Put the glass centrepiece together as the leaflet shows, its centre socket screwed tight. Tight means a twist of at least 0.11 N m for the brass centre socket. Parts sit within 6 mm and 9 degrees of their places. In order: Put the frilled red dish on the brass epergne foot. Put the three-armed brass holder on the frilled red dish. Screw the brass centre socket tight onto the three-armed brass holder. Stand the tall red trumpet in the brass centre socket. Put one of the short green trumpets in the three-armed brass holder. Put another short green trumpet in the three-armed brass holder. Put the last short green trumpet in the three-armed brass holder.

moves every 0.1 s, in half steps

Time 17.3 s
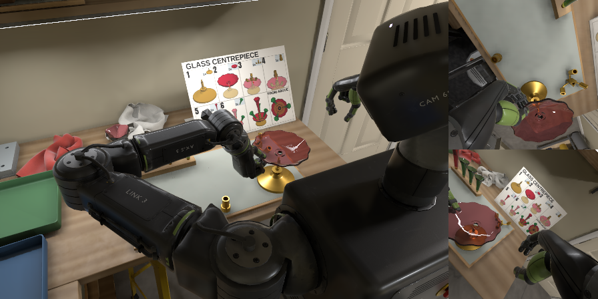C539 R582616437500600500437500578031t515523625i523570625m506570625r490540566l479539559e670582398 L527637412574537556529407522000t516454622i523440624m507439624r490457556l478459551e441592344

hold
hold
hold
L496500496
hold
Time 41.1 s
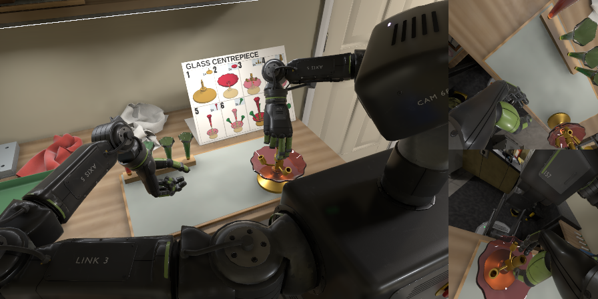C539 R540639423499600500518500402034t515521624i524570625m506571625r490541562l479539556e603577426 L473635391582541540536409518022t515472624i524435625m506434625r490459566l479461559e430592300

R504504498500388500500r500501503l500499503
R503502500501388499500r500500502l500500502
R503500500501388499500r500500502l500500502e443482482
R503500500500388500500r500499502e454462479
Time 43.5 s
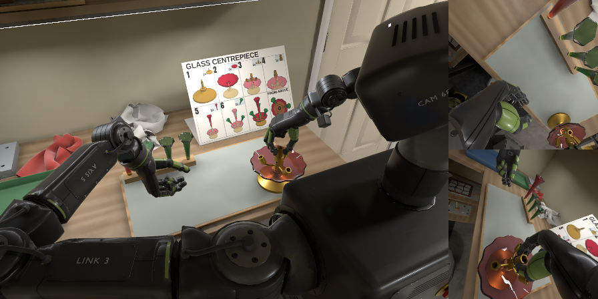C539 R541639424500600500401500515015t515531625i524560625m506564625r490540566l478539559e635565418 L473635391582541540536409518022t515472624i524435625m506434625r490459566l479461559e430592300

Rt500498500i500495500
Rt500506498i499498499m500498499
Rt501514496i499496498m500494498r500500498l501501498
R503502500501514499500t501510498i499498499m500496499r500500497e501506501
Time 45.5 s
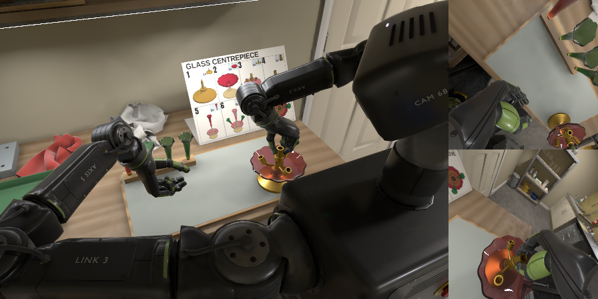C539 R540640424501600500598499518012t516533624i524559625m506561625r490543556l478542551e587572421 L473635391582541540536409518022t515472624i524435625m506434625r490459566l479461559e430592301

R504500496500608500500
R504502496499610501500
R504502496500610503500
R504502496500610503500
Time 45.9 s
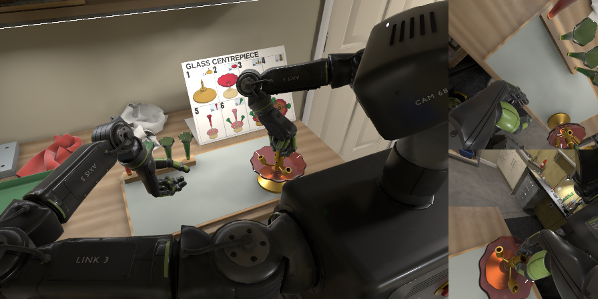C539 R540640424501600500580500440012t516533624i524559625m506560624r490543556l478542551e588578423 L473635391582541540536409518022t515472624i524435625m506434625r490459566l479461559e430592300

R503502494499608501500e546510513
R503502494499608501500
R501500496500610503500t498513496i499495498m500498499
R501500496500612503500
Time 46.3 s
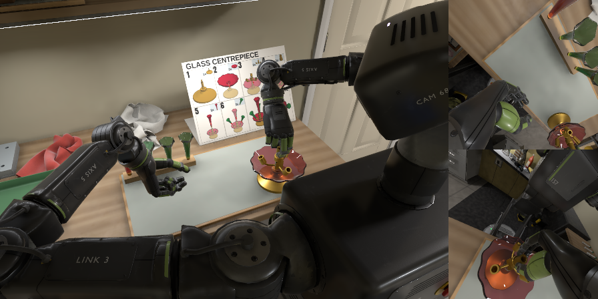C539 R541640424501600500511500401012t515532624i523558625m506560624r490543556l478542551e600579426 L473635391582541540536409518022t515472624i524435625m506434625r490459566l479461559e430592300

R501500496500612503500
R500502497500610503500e599484494
R498502496501612501500
R498500496503612503500
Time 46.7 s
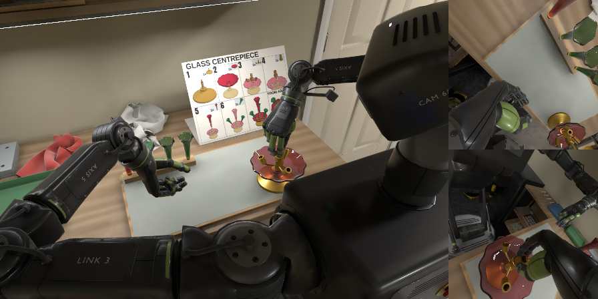C539 R541640424502600500434501425012t513532624i523558625m506561624r490543556l478542551e621576425 L473635391582541540536409518022t515472624i524435625m506434625r490459566l479461559e430592300

R500500497503610503500t502513496i499496499
R499500499500568503500t502507498i500498499m500498499
R499500499500482503500t501500500i500499500m500499500
R499502499500416503500t500498500i500502500m500501500
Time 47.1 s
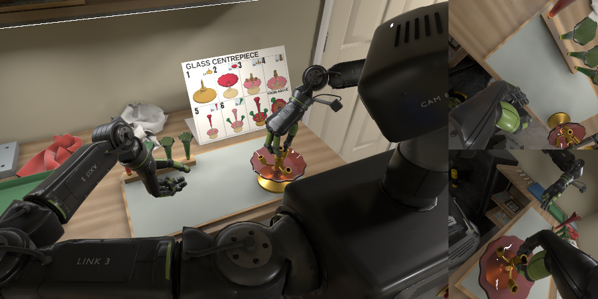C539 R541640424501600500415501447013t514531624i524558625m506561624r490543556l478542551e629572422 L473635391582541540537409518022t515472624i524435625m506434625r490459566l479461559e430592300

R500502500499392501500t499496500i500504500m500504500
R501502499500388500500t499492500i500510500m500510500r500499502l500499501e407522517
R500500497500388500500t501492499i500509500m500507500r500499504l500498504
R501500499500386500500t502496500m500504501r500498507l501497504
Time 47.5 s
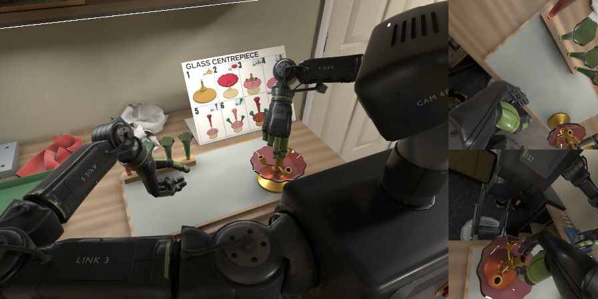C539 R540640424500600500489500401031t514523624i524568625m506570625r490541559l478540553e611578426 L473635391582541540536409518022t515472624i524435625m506434625r490459566l479461559e430592300

R501502499500386500500i500503501l501499505
R503502497500388500500r500500504
R503500500500388500500i500501500r500500502l500501503e420480483
R503500500501388499500r500500502l500500502e433466478
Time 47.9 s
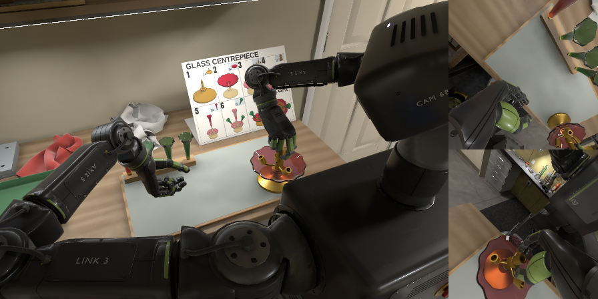C539 R540640424499600500566500425032t515523625i524570625m506570625r490540564l478540558e593578424 L473635391582541540536409518022t515472624i524435625m506434625r490459566l479461559e430592300

R503500500501388499500r500500502
R504502498501388499500l501500501e462458479
R503502500500390500500l501500501
R504500501500388500500e495462487
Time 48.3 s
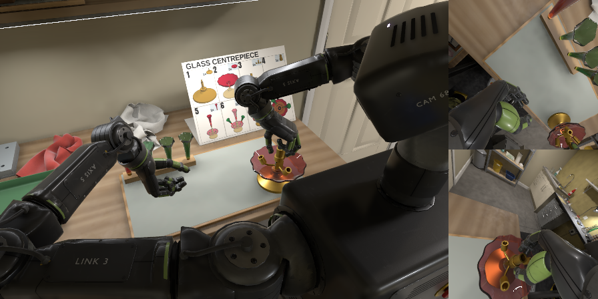C539 R540640424499600500600501500032t515523625i524570625m506570625r490541566l479539559e585570420 L473635391582541540536409518022t515472624i524435625m506434625r490459566l479461559e430592300

R506500500501392499500
R504500498501392499500
R501502499500390500500
R501502499500390500500
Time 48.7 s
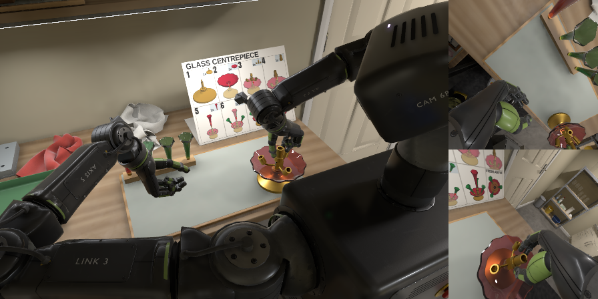C539 R540640424500600500568500574032t515523625i524570625m506570625r490541566l479539559e590564420 L473635391582541540536409518022t515472624i524435625m506434625r490459566l479461559e430592301

R504500498500390500500
R506500497500392500500
R504502498500392500500
R503502500500392500500
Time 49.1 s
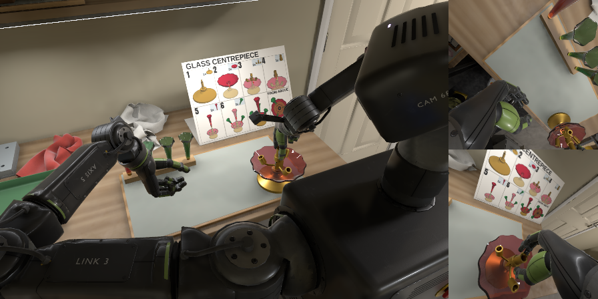C539 R541640424501600500491500600032t515523625i524570625m506570625r490541566l479539559e607562421 L473635391582541540536409518022t515472624i524435625m506434625r490459566l479461559e430592301

R503500500499390501500
R501500499499394501500t500506500i500496500m500495500
R503502500500400503500e593514485
R503502500499406501500t500505500i500496500m500495500e566492479
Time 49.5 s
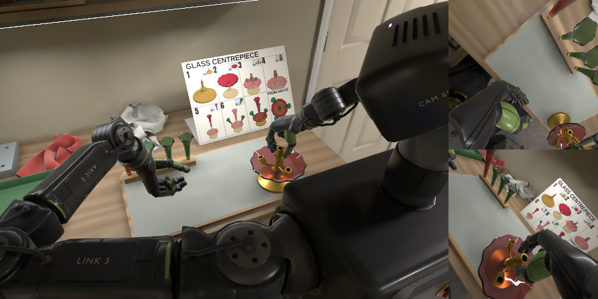C539 R541640423501600500423501564023t515528625i524567625m506566625r490541566l479539559e629565420 L473635391582541540536409518022t515472624i524435625m506434625r490459566l479461559e430592300

R503502500499424501500t500505500i500496500m500495500e535476480
R501500501500438503500t500504500i500496500m500495500
R501500501500444503500t500504500i500495500m500499500
R501500501500452500500t500505500i500495500
